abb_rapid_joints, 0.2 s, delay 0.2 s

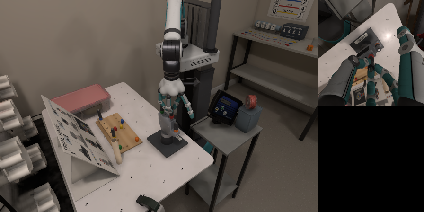R joints -56 34 88 0 58 46, 392 495 236, 0 0 -100, 99 17 -1, 11, tips 0 -13 146, 91 -30 145, 8 11 146, -8 11 146, -89 -29 145. Torso joints 715. Base. Camera 730 1063 743, -35 -72 -60, -89 46 -3
MoveAbsJ [-56.1,34.3,87.8,0.1,58.1,46.3], vmax, fine, tool0;
g_MoveTo 10.9;
Set_thumb [0.0,-13.4,145.5];
Set_index [90.8,-29.6,144.8];
Set_middle [7.9,11.1,145.8];
Set_ring [-7.9,10.9,145.7];
Set_little [-89.2,-28.5,144.9];
Set_torso [715.0];
Set_base [0.0,0.0,0.0];

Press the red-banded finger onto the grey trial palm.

MoveAbsJ [-56.1,34.6,88.0,0.1,57.5,46.3], vmax, fine, tool0;
g_MoveTo 0.0;
Set_thumb [0.0,12.3,126.7];
Set_index [90.7,-29.7,144.9];
Set_middle [-6.4,-8.7,129.2];
Set_ring [5.9,-7.8,130.1];
Set_base [0.1,0.1,0.0];
